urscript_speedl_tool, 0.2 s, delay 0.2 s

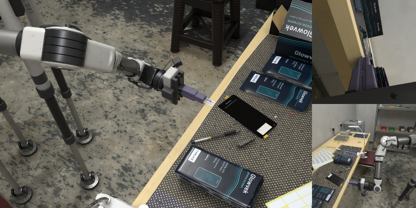R 78 740 671, 83 4 -55, 3 -100 -3, 0. Camera 1492, -6 75 66, 100 8 0

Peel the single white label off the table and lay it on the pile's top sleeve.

speedl(in_tool([0.000, 0.021, 0.000, 0.46, 0.00, 0.01]), a=5)
rq_move(254)
